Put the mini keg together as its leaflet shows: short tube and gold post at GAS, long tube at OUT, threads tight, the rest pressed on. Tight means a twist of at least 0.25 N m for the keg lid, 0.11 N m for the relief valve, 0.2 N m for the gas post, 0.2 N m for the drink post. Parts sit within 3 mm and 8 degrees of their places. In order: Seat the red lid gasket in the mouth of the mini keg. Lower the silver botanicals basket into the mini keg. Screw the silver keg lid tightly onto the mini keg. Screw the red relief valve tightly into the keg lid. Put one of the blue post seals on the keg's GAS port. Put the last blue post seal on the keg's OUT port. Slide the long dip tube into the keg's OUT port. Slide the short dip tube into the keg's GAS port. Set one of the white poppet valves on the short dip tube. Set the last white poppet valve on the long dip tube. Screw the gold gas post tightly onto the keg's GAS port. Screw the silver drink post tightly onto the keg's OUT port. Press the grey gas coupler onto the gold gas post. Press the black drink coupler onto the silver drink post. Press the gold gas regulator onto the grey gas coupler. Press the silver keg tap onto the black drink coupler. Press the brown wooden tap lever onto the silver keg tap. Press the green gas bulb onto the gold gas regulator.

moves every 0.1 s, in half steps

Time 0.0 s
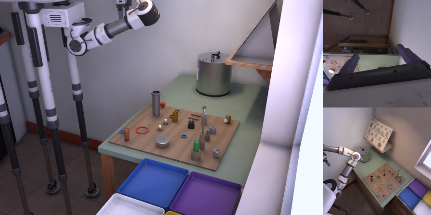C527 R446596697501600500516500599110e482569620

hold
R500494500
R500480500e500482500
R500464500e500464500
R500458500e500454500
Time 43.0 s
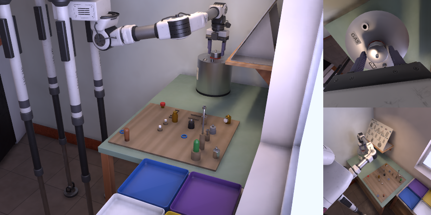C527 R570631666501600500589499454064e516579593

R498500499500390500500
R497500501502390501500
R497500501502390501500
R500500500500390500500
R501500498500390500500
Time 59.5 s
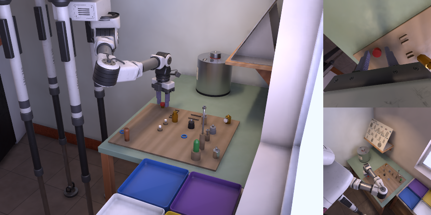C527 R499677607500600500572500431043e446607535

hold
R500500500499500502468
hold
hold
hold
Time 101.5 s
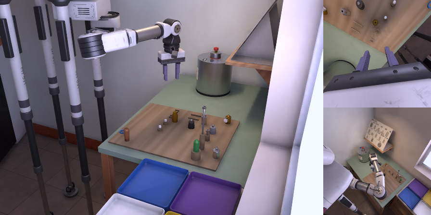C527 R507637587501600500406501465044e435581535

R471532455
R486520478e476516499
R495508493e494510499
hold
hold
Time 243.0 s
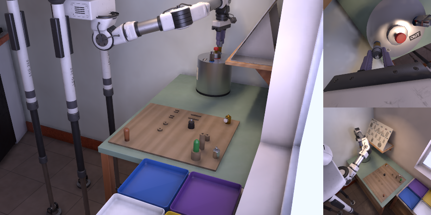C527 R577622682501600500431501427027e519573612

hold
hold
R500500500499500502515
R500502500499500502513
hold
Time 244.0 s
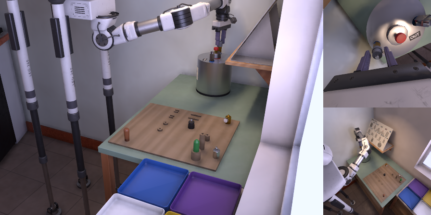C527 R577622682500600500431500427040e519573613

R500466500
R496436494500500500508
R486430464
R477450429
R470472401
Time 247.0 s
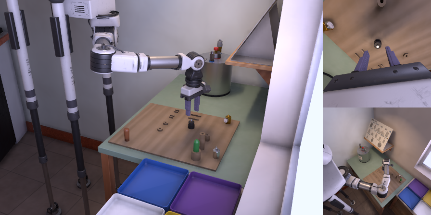C527 R530664558501600500432500426048e444595534

R499516497
hold
hold
R500500500
R500504500
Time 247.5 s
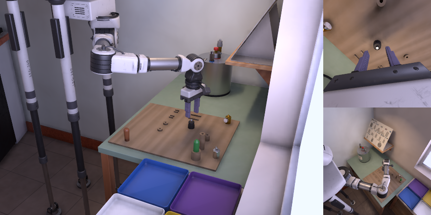C527 R530665558501600500432500427048e444596534

R500520500
R499538502
R499550502
R500550500
R500540500
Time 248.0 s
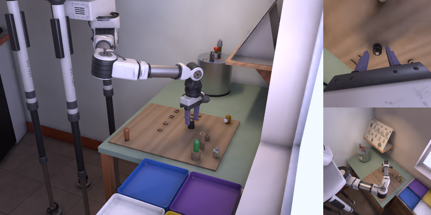C527 R530674558501600500432500427048e444600534

R498528499
R500516500
R500510500
R500506500
hold
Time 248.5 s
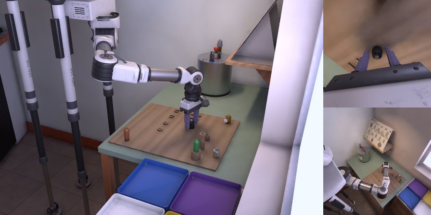C527 R530678558501600500432500427048e445602534

R500500500
R500498500499500502468
hold
R500500500500500500500
hold
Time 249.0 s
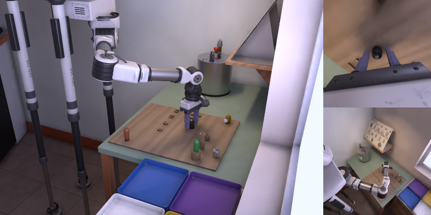C527 R530678558500600500432500427045e445602534

hold
hold
hold
hold
hold
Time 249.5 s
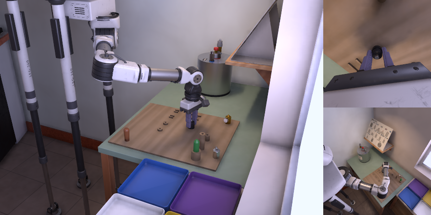C527 R530678558500600500432500427029e445602534

hold
R503478508
R504454520
R511434545
R517428570
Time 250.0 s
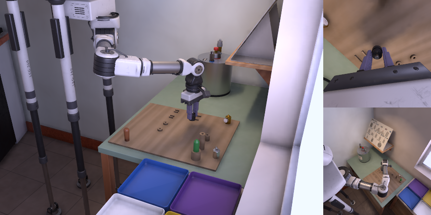C527 R531670563501600500432500427029e446598534

R522428587
R525428590e557474515
R527428591e564472520
R527430591e565470523
R529432592500498500500e568464529
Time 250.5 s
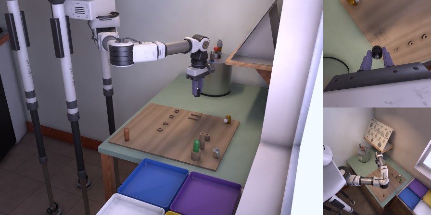C527 R539650588500600499432500427029e461590538

R530428590e570460534
R530430590e570464539
R531430591
R531432591502498501500
R531432591
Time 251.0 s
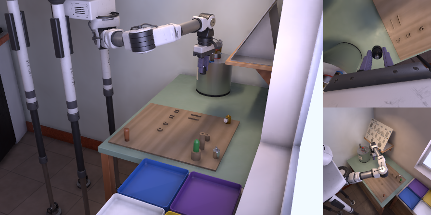C527 R547632611500600500433500426029e480580548

R531434591
R533436592
R534438594
R536440595
R538446596
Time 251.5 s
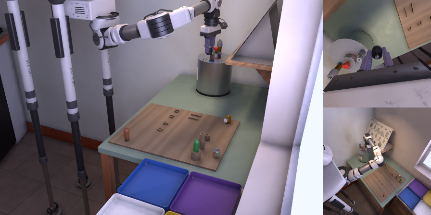C527 R556616635500600500433500426029e496570565

R536454595
R530474579
R521494557
R512504530
hold
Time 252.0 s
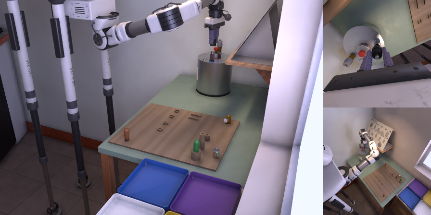C527 R562612650500600500433500425029e506567580

hold
hold
R501512498
R500526500
R500534500e505522494
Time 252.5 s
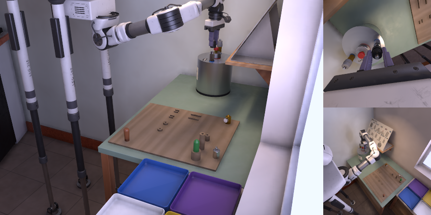C527 R562614650500600500433500425029e507568580

R500532500
R500524500
R500516500
R498510499
R498508499500498500500
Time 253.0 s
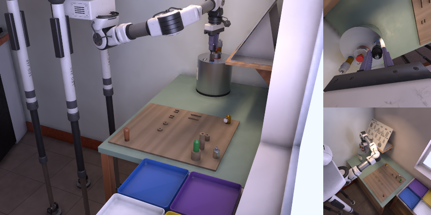C527 R563619650501600500433501426029e507571579

hold
hold
R498504499
R497500501
hold
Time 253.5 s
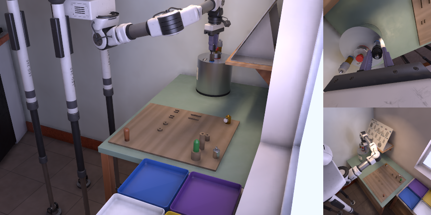C527 R562619650501600500434500425029e507571579

R497502501
R498504499
R500506500
hold
hold
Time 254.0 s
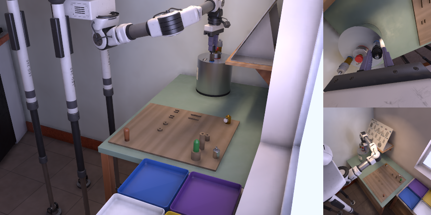C527 R562620650500600500434500425029e507571579

hold
R500508500
R501514498
R501518498
R500514500
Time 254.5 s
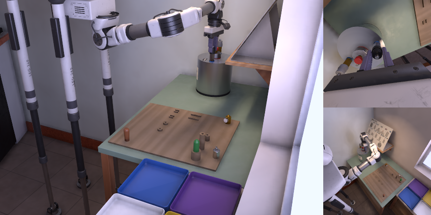C527 R562622650501600500434501425029e507572578

R500512500
R501512498
R501514498
hold
hold
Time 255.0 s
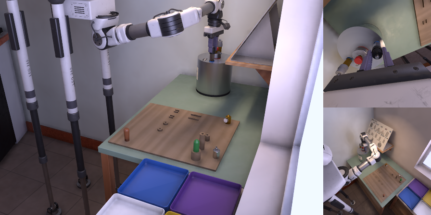C527 R562622650501600500434500425029e507572578

R501508498
R501502498
R501500498
R501498498
hold
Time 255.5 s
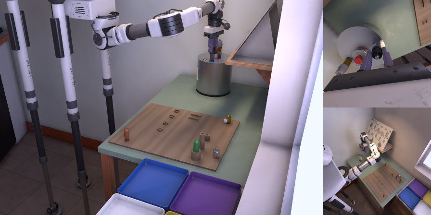C527 R562622650500600500434500425029e507572578

hold
hold
R501502498500500500515
R501502498500500500511
hold
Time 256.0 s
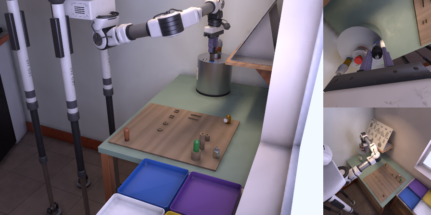C527 R562622650500600500434500425031e507572578

hold
hold
hold
hold
hold
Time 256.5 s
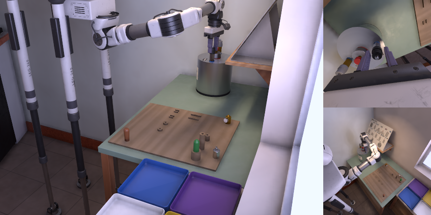C527 R562622650500600500434500425040e507572578

R500466500
R498434495500502500504
R497424465500506500500
R495438428500512500500
R490458402500518500500
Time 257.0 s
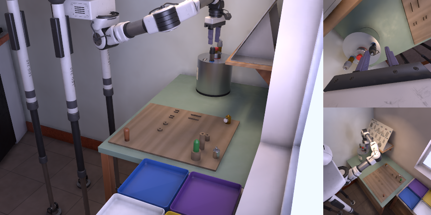C527 R561608640501600500430501429044e503566575

R479476392500524500500
R469492389500528500500e437502425
R467500389500530500500
R472502388499530502500
R480500386499532502500
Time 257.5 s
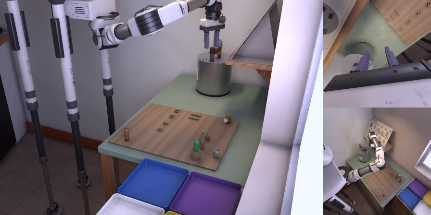C527 R554607615501600500415501447044e486565557

R493496386499534502500
R507492385500536500500
R521490388500536500500
R531492391499536502500
R537506396499536502500
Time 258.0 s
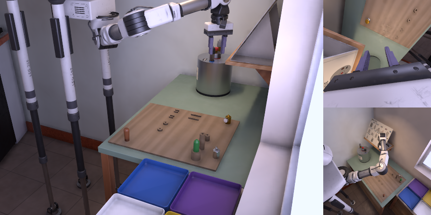C527 R557605583500600500402500479044e475565550

R541526402498536499500
R540556413498536499500
R535578428498534499500e512544490
R528596447500534500500
R524606460500532500500
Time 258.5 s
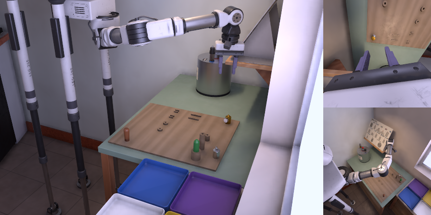C527 R566622564500600500400500510044e477573548

R516612472498532499500
R511614481498530499500
R510614494503528499500
R512608503508524497500
R510584512508518497500
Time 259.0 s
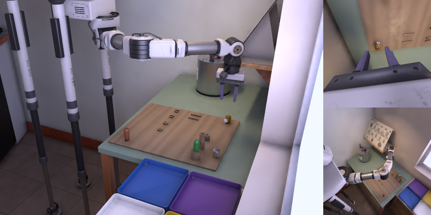C527 R569650561501600504406500534044e479587546

R508554515509510495500
R508532520509504495500
R506524519509502495500
R508520520509502495500
R507520517509502495500
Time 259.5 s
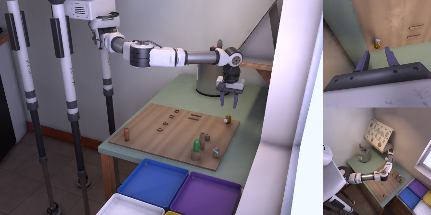C527 R571658566505599511407501537044e479594546

R507520517510502498500
R507522517510502498500
R509520518509502495500
R507518517509500495500
R504512511
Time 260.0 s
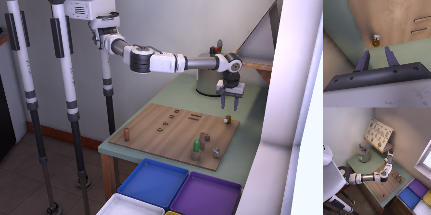C527 R573663570508598519408500538044e479599546

hold
R500500500
hold
R500500500
R500510500
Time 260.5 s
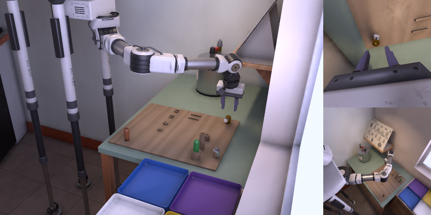C527 R573664570508598519408500538044e479600546

R502520501
R503532499
R503540499
R500544500
R500540500
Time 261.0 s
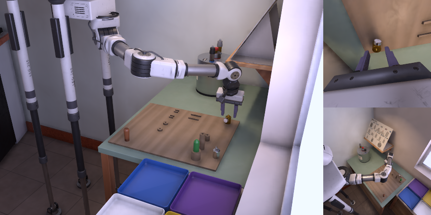C527 R573673570508598519408500538044e480604546

R500534500
R500524500
R500514500
hold
hold
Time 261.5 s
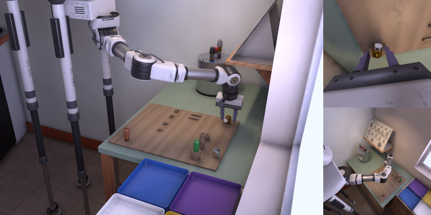C527 R574677570508598519408500538044e480607547

R500500500500502500468
hold
R500500500500500500500
hold
hold
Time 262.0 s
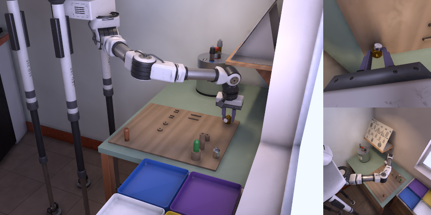C527 R574677570508598519408500538026e480607547

hold
hold
hold
hold
hold
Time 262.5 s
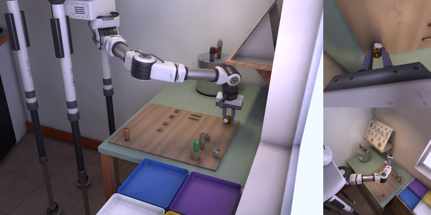C527 R574677570508598519408500538025e480607547

R500488500
R497478496
R492476480
R486484464
R485498457
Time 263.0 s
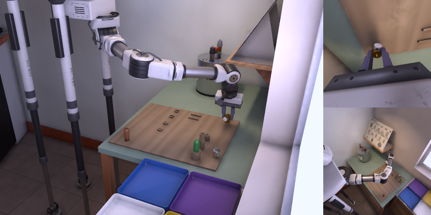C527 R571673565508598519408500538025e478605545

R485510462
R491520478
R496520489500500500519
R501514498
R500506500
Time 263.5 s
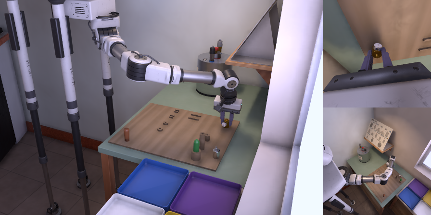C527 R570677561508598519408500538025e476607544

hold
hold
hold
hold
hold
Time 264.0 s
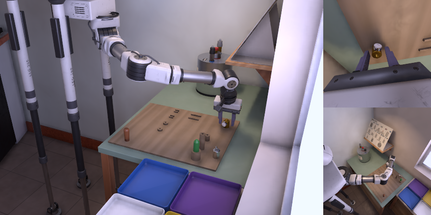C527 R570677561508598519408500538044e476607544

R500486500497500501500
R500470500495500502500e498486499
R499452497487500505500
R498444495478500509500
R500448496475500510500
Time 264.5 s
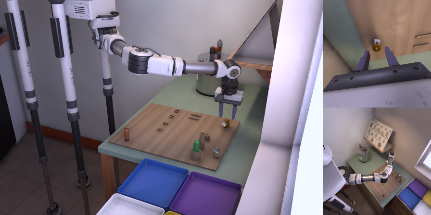C527 R570667560504600508408500539044e478600545

R499462497478500509500
R499480497486500506500
hold
hold
hold
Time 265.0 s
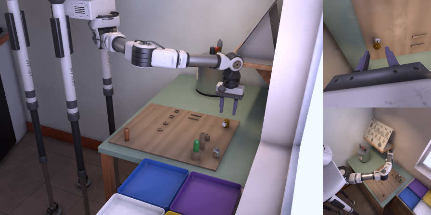C527 R569664560500600500408500539044e481595547

R495486502500472500500
R487472505500444500500
R484468506501426498500
R485474508501420498500
R486476506500416500500
